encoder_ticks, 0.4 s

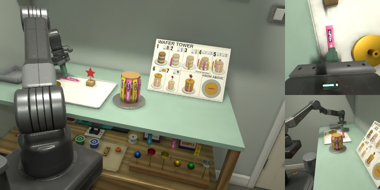R joints -46 75 32 -12 82 131, 623 433 30, 4 -26 -96, -99 -14 0, 0. Torso joints 430. Base. Camera -304 -429 561, 82 33 -46, 41 -91 9
1519,2903,2414,1910,2984,3537,0,430,0,0,2048

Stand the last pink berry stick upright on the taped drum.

1519,2897,2411,1917,2991,3535,0,430,0,0,2048
